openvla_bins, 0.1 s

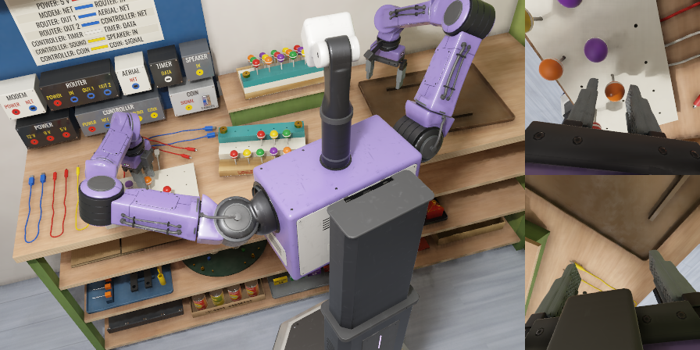R 389 -307 1594, 9 68 73, 80 39 -46, 94. L -354 10 1509, 9 68 73, 34 -71 61, 38. Base. Camera 1159, -9 -68 -73

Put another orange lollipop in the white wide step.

128 128 128 128 128 128 255 128 130 130 128 128 128 104 128 128 128
